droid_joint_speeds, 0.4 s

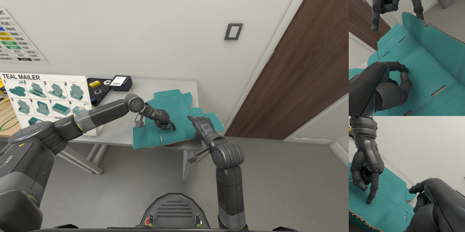R joints -3 -5 -14 139 2 -66 -8, 415 -82 933, 51 16 -85, 80 27 53, 69, tips 17 -10 124, 16 105 124, 6 43 74, -10 40 66, -22 39 60. L joints 68 38 -77 95 90 -55 -31, 465 65 860, 1 -2 -100, -18 98 -2, 0, tips 33 -78 95, 30 -108 122, 6 -40 64, -10 -38 59, -22 -37 55. Torso joints 294. Base. Camera 90 1 1383, 67 1 -75, 1 -100 0

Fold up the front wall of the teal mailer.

[0.01, -0.03, -0.01, -0.01, -0.05, -0.02, 0.01, 0.42, -0.003, -0.005, -0.001, 0.000, 0.000, 0.000, 0.000, 0.000, 0.000, 0.000, 0.000, 0.000, 0.000, 0.000, 0.000, -0.01, -0.01, 0.00, -0.02, -0.01, 0.01, -0.01, 1.00, 0.000, 0.000, 0.000, -0.003, -0.008, -0.002, 0.000, 0.000, 0.000, 0.000, 0.000, 0.000, 0.000, 0.000, 0.000, 0.000, 0.000, 0.000, 0.000]
